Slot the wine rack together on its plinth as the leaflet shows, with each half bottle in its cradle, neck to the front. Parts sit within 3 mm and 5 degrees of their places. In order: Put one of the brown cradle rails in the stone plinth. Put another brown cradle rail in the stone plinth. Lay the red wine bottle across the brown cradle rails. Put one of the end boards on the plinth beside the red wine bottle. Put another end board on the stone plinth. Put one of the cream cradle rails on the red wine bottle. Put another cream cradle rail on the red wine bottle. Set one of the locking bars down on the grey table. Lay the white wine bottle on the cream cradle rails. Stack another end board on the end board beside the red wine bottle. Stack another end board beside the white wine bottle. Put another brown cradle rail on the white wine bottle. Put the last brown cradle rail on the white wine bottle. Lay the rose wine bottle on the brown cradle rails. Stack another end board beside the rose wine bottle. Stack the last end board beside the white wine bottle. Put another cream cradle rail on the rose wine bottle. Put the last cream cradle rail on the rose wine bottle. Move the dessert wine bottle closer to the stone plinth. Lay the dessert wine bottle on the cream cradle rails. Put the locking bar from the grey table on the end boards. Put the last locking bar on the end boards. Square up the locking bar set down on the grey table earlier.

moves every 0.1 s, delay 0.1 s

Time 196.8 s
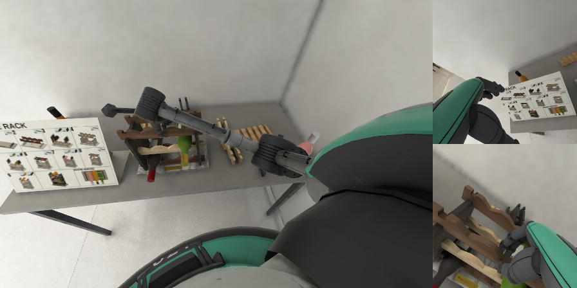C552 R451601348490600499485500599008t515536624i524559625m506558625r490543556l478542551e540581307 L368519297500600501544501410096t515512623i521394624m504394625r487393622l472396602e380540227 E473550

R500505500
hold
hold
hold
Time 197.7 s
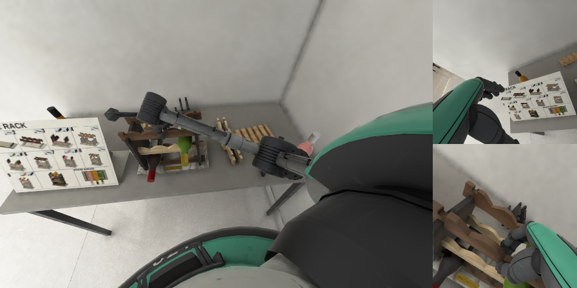C552 R451604347490600499485500599011t515534625i523560625m507559625r490543556l478542551e540582306 L368519297500600501544501410096t515512623i521394624m504394625r487393622l472396602e380540227 E473550

Rt500497500i500503500m500503500
Rt500495500i500505500m500505500r500499504l501498502
Rl500499502
Rm500503500r500498507l500499504
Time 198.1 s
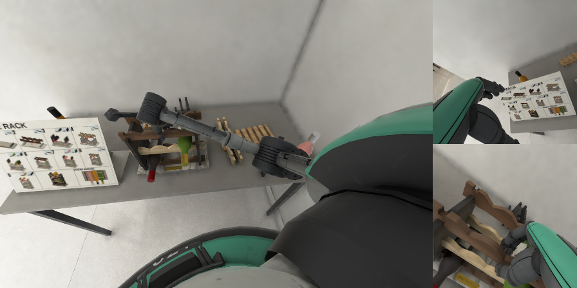C552 R451604347490600499485500599019t514530624i523564625m507563625r490542558l478541552e540582306 L368519297500600501544501410096t515512623i521394624m504394625r487393622l472396602e380540227 E473550

Rt501499500l500499503
Ri501500500r500501503l501498504
Rr500500502l501499503
Rr500500502l501499503
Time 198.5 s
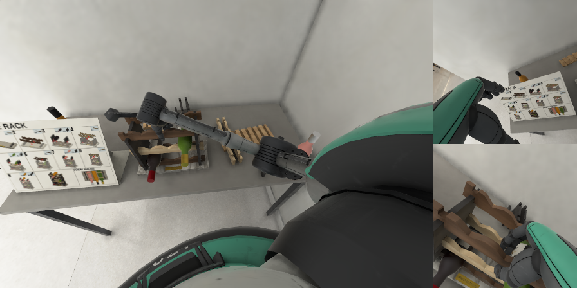C552 R451604347490600499485500599022t515528624i524565625m507565625r490541563l478539557e540582306 L368519297500600501544501410096t515512623i521394624m504394625r487393622l472396602e380540227 E473550

hold
Rr500499501l500500502
Rr500499501e499503497
R500500499e494510487
Re489516479
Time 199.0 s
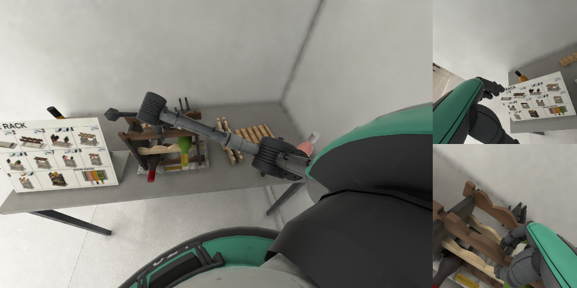C552 R451604348490600499485500599022t515528624i524565625m507565625r490540566l478539560e540582306 L368519297500600501544501410096t515512623i521394624m504394625r487393622l472396602e380540227 E473550

R499500498500499500500e487517476
Re490512482
hold
hold
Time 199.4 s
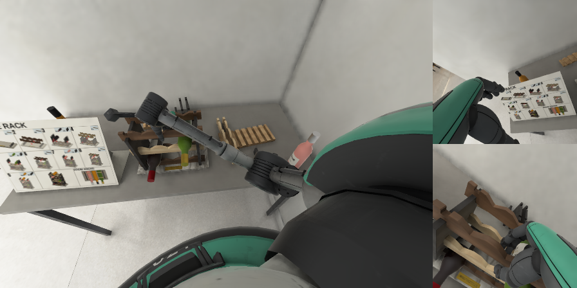C552 R451604347490600499484500599022t515528624i524565625m507565625r490540566l478539560e535588298 L368519297500600501544501410096t515512623i521394624m504394625r487393622l472396602e380540227 E473550

hold
R501485501500501500500e501492511
R503470500500502501500t500497500i500503500m500503500e503485520
R511465496500503505500t500492500i500508500m500508500e509490515
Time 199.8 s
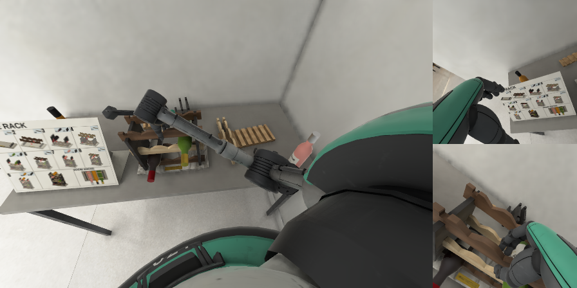C552 R451600348490599499485499599022t515528624i524565625m507565625r490540566l478539560e535587299 L368519297500600501544501410096t515512623i521394624m504394625r487393622l472396602e380540227 E473550

R520471491500506508500t500487500i500513500m500513500e517502502
R530479486499508512500t500484500i500516500m499516500
R536486483499509514500t500483500i500517500m499517500
R539492484499510515500t500484500i500515500m500515500
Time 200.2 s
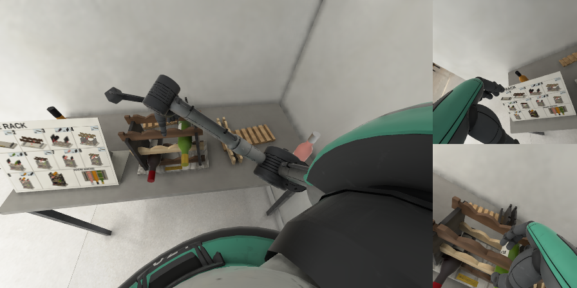C552 R460589343476597500494498600055t515512625i524582626m506582625r490540566l478539560e542587301 L368519297500600501544501410096t515512623i521394624m504394625r487393622l472396602e380540227 E473550

R540495486499510516500
R542499492500510516500
R544503498501510516500
R546509506503510515500
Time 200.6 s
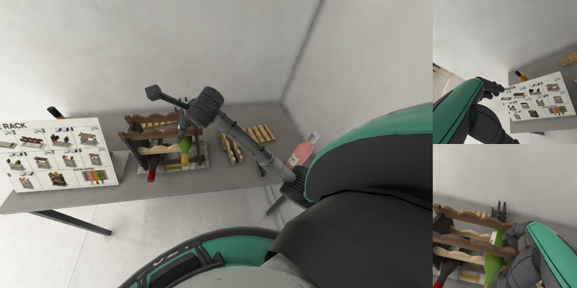C552 R477587339455589505508498600080t515499625i524594626m507594625r490540566l478539560e559593289 L368519297500600501544501410096t515512623i521394624m504394625r487393622l472396602e380540227 E473550

R547513511504510515500
R548516516505509515500
R549517518506509515500e547486448
R549519519506510515500e537485447
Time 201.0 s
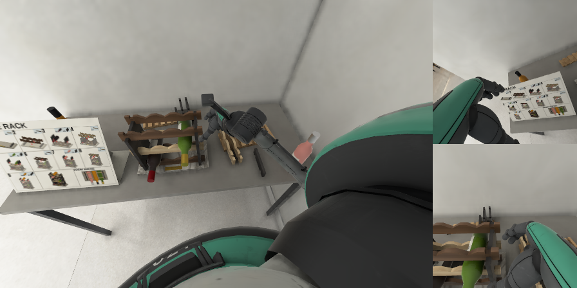C552 R496592344438577517522496597080t515499625i524594626m507594625r490540566l478539560e581593270 L368519297500600501544501410096t515512623i521394624m504394625r487393622l472396602e380540227 E473550

R549519517506511515500e524486447
R550519512506512514500
R551519505505513512500
R552519498504514510500
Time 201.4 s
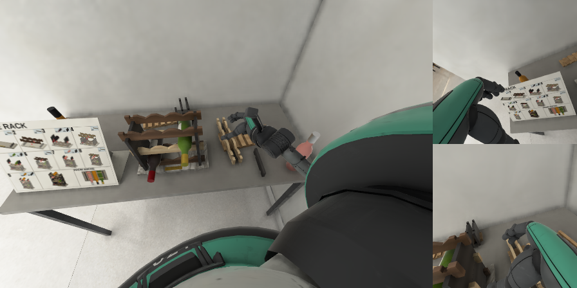C552 R516598350428561533538494592080t515499625i524594626m507594625r490540566l478539560e593587248 L368519297500600501544501410096t515512623i521394624m504394625r487393622l472396602e380540227 E473550

R551519492503515508500
R548518485501515506500
R546517479499516504500
R544515475499516502500
